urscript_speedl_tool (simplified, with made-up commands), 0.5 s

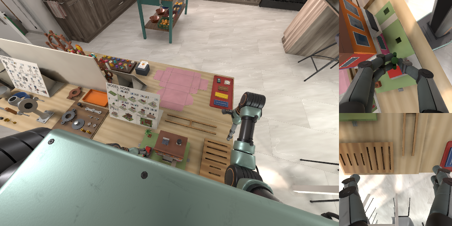R 348 645 300, 0 100 0, 26 0 97, 126, tips 0 -86 139, 12 84 140, -12 85 140. L -151 782 144, 55 83 2, -63 44 -64, 5, tips 0 11 145, 12 -11 147, -12 -11 146. Base. Camera 887, 0 86 51, 100 0 0

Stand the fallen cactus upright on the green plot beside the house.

right: speedl(in_tool([-0.002, 0.000, 0.001, 0.00, 0.00, 0.00]), a=5)
right: rq_move(0)
right: set_thumb([0.000, 0.000, 0.000])
right: set_index([0.000, 0.000, 0.000])
right: set_middle([0.000, 0.000, 0.000])
left: speedl(in_tool([0.059, 0.006, 0.112, -0.22, 0.12, -0.98]), a=5)
left: rq_move(255)
left: set_thumb([0.000, 0.004, 0.002])
left: set_index([0.000, -0.004, 0.001])
left: set_middle([0.000, -0.004, 0.002])
set_base([0.000, 0.000, 0.000])
